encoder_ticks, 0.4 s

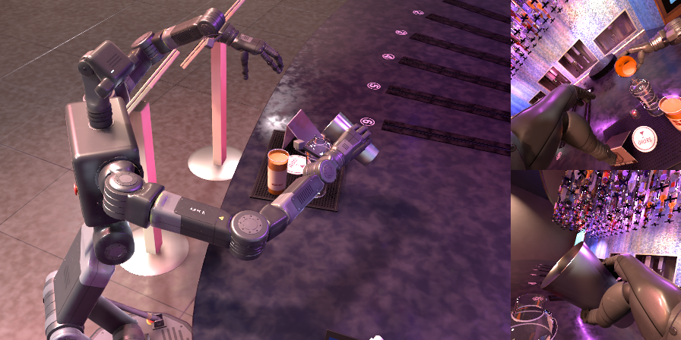R joints 79 37 -77 74 -138 3 -119, 707 -100 1226, 55 65 -53, 65 7 76, 65, tips 15 7 124, 21 88 125, 4 87 125, -13 87 121, -28 85 109. L joints 99 56 -65 103 86 -63 15, 518 189 1332, 34 -19 -92, -75 54 -39, 96, tips 15 12 123, 21 -106 124, 4 -106 125, -13 -107 122, -28 -104 102. Torso joints 393. Camera -56 -1394 2239, 27 75 -61, 95 -31 3
2950,2467,1177,2887,474,2076,689,65,15,7,124,21,88,125,4,87,125,-13,87,121,-28,85,109,3179,2685,1312,3217,3029,1327,2222,96,15,12,123,21,-106,124,4,-106,125,-13,-107,122,-28,-104,102,393

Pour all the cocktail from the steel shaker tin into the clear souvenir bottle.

2954,2468,1175,2890,466,2079,682,50,15,50,115,20,63,122,4,75,123,-12,81,121,-27,82,109,3181,2679,1312,3201,3043,1311,2231,96,15,12,123,21,-106,124,4,-106,125,-13,-107,122,-28,-104,102,393
